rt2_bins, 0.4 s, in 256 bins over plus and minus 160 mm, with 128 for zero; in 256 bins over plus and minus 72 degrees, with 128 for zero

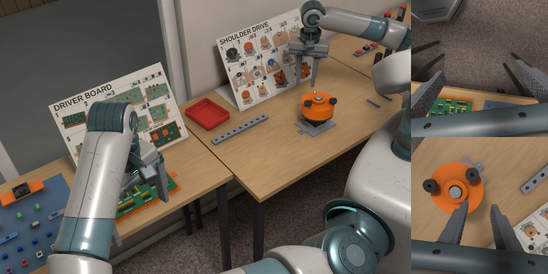R 523 -491 181, 0 0 -100, 94 34 0, 40. L 447 364 358, 0 0 -100, 0 100 0, 128. Base. Camera -40 654 1046, 51 -54 -66, -77 -63 -8

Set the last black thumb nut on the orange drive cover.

0 162 89 138 128 128 193 175 128 128 128 128 128 128 0 128 128 128
